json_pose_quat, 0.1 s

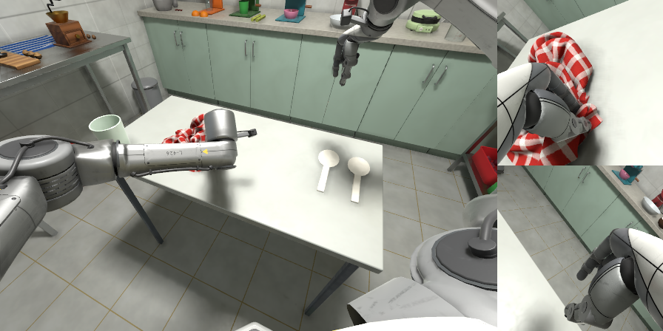R 608 -499 271, 0 0 -100, 94 -34 0, 23, tips 14 24 134, 16 78 136, 7 47 80, -11 43 72. L 672 -146 17, 2 0 -100, -100 3 -2, 0, tips 18 -50 134, 16 -72 135, 7 -47 77, -11 -43 68. Head -21 45. Camera 130 -32 526, 66 -25 -71, -36 -93 0
{"right": {"position": [0.608, -0.499, 0.271], "rotation": [0.000, -0.819, -0.573, 0.001], "gripper": 0.023, "thumb": [0.014, 0.024, 0.134], "index": [0.016, 0.078, 0.136], "middle": [0.007, 0.047, 0.080], "ring": [-0.011, 0.043, 0.072]}, "left": {"position": [0.672, -0.146, 0.017], "rotation": [0.005, -0.696, 0.718, -0.006], "gripper": 0.000, "thumb": [0.018, -0.050, 0.134], "index": [0.016, -0.072, 0.135], "middle": [0.007, -0.047, 0.077], "ring": [-0.011, -0.043, 0.068]}, "head": [-0.372, 0.787]}

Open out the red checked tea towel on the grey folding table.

{"right": {"position": [0.609, -0.499, 0.271], "thumb": [0.014, 0.023, 0.134], "middle": [0.007, 0.047, 0.081], "ring": [-0.011, 0.043, 0.071]}, "left": {"position": [0.671, -0.147, 0.017], "rotation": [0.003, -0.696, 0.718, -0.002], "thumb": [0.020, -0.062, 0.129], "index": [0.019, -0.057, 0.132], "middle": [0.007, -0.047, 0.074], "ring": [-0.011, -0.044, 0.066]}}
